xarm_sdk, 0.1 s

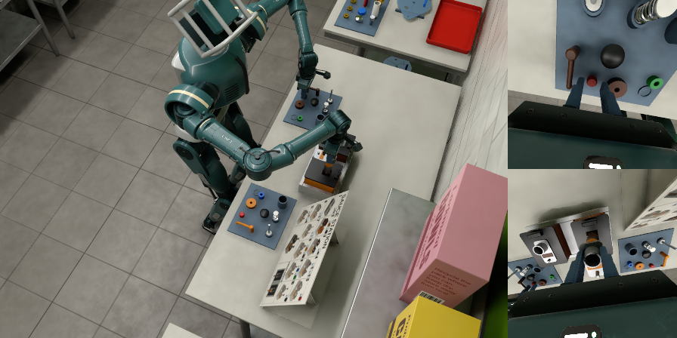R 526 -82 238, 0 0 -100, 1 -100 0, 28. L 291 316 43, 0 0 -100, 0 -100 0, 30. Base. Camera 664 -1018 1679, -22 46 -86, 91 41 -2
right.set_servo_cartesian([526.1, -81.5, 238.4, 179.9, 0.1, 0.5])
right.set_gripper_position(219)
left.set_servo_cartesian([291.4, 315.5, 43.4, -179.8, 0.0, 0.0])
left.set_gripper_position(234)
base.move(0.0, 0.0, 0.0)

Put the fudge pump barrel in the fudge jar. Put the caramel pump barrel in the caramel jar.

right.set_servo_cartesian([525.4, -82.3, 232.4, 180.0, 0.1, 0.4])
right.set_gripper_position(0)
left.set_servo_cartesian([291.4, 315.5, 37.4, -179.9, 0.0, 0.1])
